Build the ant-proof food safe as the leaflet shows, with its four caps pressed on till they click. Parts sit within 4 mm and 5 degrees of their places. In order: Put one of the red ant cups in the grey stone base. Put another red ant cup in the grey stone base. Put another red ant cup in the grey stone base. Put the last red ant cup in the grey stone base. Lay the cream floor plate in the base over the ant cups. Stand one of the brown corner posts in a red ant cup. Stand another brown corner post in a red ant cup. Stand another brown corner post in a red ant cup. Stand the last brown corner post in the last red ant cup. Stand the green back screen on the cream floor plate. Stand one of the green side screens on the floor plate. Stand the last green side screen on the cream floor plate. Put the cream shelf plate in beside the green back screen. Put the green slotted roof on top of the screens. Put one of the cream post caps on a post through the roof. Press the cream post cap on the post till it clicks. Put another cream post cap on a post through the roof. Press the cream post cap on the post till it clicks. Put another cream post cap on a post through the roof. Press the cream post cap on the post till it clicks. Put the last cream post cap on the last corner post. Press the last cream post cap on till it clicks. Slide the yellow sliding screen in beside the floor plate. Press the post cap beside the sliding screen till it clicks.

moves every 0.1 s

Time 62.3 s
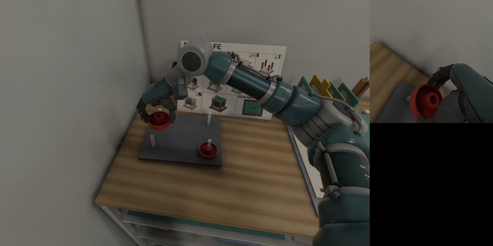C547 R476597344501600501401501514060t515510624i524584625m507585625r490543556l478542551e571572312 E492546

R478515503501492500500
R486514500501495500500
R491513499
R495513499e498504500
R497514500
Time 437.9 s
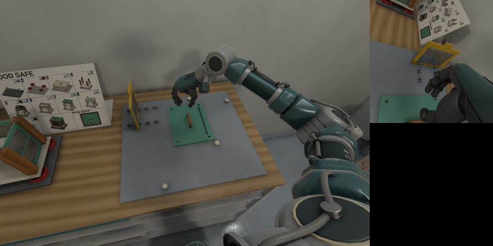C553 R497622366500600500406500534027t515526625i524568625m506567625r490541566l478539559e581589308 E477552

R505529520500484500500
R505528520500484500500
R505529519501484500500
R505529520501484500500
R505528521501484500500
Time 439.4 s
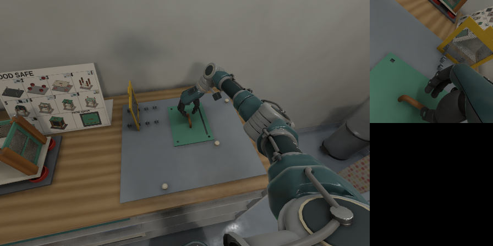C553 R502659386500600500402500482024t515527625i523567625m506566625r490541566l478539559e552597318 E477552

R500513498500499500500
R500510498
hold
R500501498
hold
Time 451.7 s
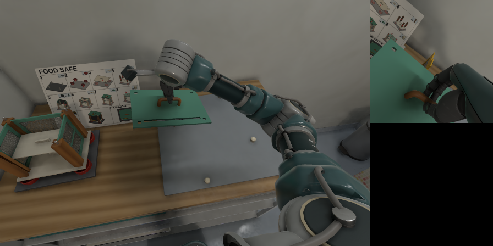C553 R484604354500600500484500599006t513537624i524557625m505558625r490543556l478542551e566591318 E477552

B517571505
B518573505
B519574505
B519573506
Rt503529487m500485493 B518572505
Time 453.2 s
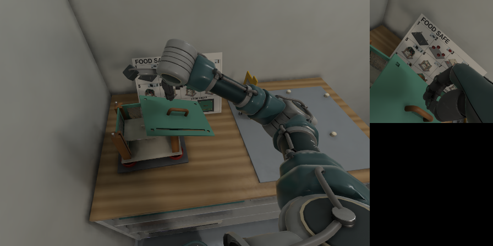C553 R485603354500600500484500599000t514546622i522552623m508553624r490543556l478542551e564591318 E477552

Rt501497503i501501502m499497502r500498510l501497509 B502507501
hold
Ri500499502
Rt501507498i499498499m499496498
Rt502519492i498492496m499490494r500500498l500501498
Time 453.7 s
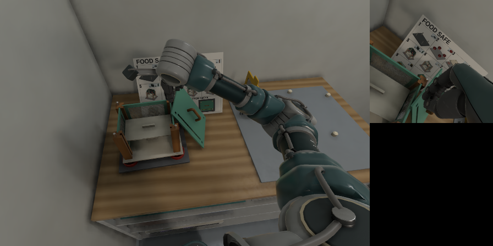C553 R485604354500600500484500599000t515543624i523552625m506552626r490541566l479539559e562591318 E477552

Rt503526488i497489494m498487492r500500497l500500497
Rt504530484i497486493m498485491l501500497
Rt504529485i497487494r500500497l501501498
Ri497487494r500500497l501501498
Rl500500498
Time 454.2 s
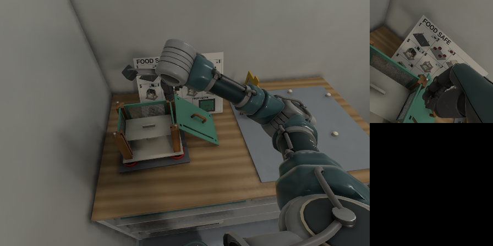C553 R484603354500600500484500599000t515547623i523552625m506551625r490541561l479540555e562591318 E477552

Rr500501497l500500498
Rl500500498
Rr500501497l500501498
Rr500501497l500501498 E506498
E527493
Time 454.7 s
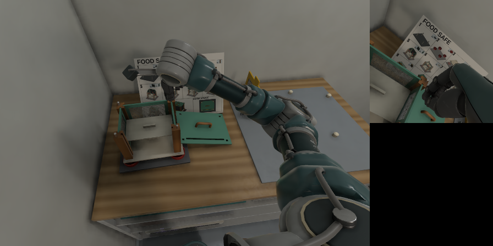C553 R486604354500600500485500599000t515547623i524551625m506551625r490542557l479541552e563591317 E478552

Rr500501498l500501499 E552486
Rr500501499 E568481
E562483
hold
hold
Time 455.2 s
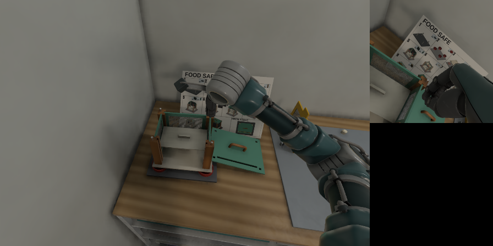C548 R520605352500600500513500599000t515547623i524551625m506551625r490543556l478542551e585593295 E493547

hold
hold
hold
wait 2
R492499500
R485499503
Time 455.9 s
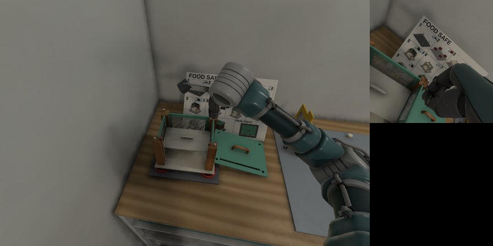C548 R520605352500600500514500599000t515547623i524551625m506551625r490543556l478542551e585593295 E494547

R479500505501499499500
R477500506
R476500506
R475501505501500500500
R475502506
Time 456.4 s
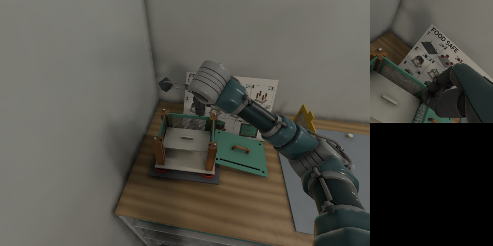C548 R509606355501600501513499599000t515547623i524551625m506551625r490543556l478542551e575594301 E494547

R474502506501499499500
R476501506501499499500
R479501505
R486503503
R493505501
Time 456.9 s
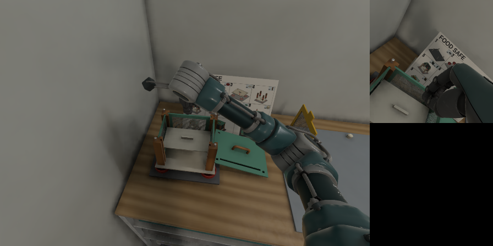C548 R500607358502600502512498599000t515547623i524551625m506551625r490543556l478542551e566594305 E494547

R498507500
R499508499
R499508498
R499506498
R499503498
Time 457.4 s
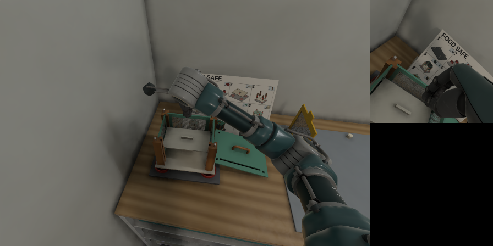C548 R499611359502600502512498599000t515547623i524551625m506551625r490543556l478542551e566596304 E494547

hold
R499500499
hold
R500500499t504526486
R507500498t503518491i497491496m499490494r500499502l500499501
R515500497t501504498i499498499m500497498r500499504l501499503
R524500497t500491501i500505501m500506500r500497507l501498507e524497490
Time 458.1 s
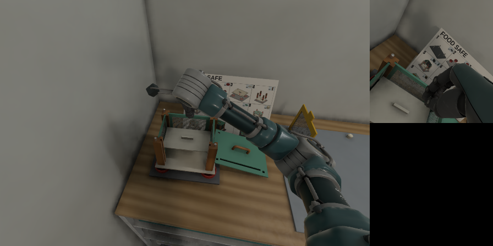C548 R501611358502600502512498599000t515546623i524552625m506551625r490542557l478541552e569597302 E494547

R530501497500501501500t500493501i500503501m500504500r500498507l500499505
R534500497t500490501i500506501m500507501r500499505
R534500496500501500500t500495501i500502500m500503501l500500502
R534499495500501500500t500493500i500506500m500506500r500500502
R533500495t500498500i500502500m500501500r500500501
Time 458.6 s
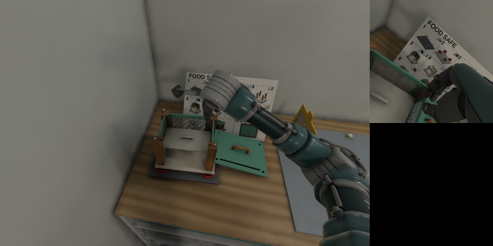C548 R519612357501600502514498599008t515535625i524558625m506559626r490540565l479539558e583595295 E494547

R534500496499502500500t500495500i500506500m500505500l500500501
R534501496t500498500i500502500m500502500
R534501497t500494500i500505500m500506500
R534501497500501501500t500498500i500501500m500501500e527489477
R532503498t500496500i500504500m500504500
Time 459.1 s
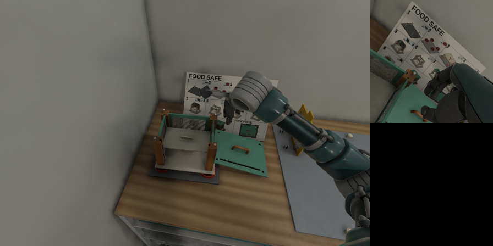C548 R537613356500600501516499599020t515529624i524564626m506565626r490540566l478539559e596592284 E494547

R529507499500501502500t500497500i500503500
R525516500500501503500
R522523502501501505500
R521528504501501505500
R521529506501501505500
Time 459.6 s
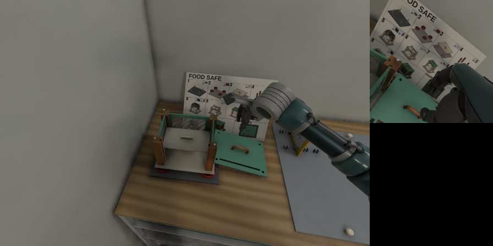C548 R550621357494600502518500598026t515526624i524567626m506567625r490540566l478539559e605590273 E494547

R519528505501501505500
R519527504502501505500
R520526503502500505500
R521526502501500505500
R520524502501501505500
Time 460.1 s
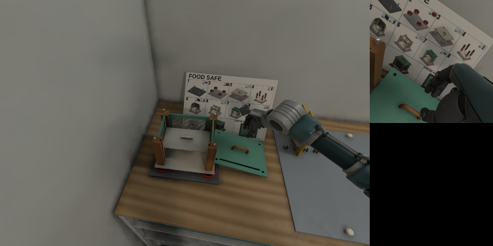C548 R559634360486599503518499598026t515526624i524567626m506567625r490540566l478539559e609590264 E494547

R517522502501501504500
R509519502
R502517501501500501500
R497516501
R496515501
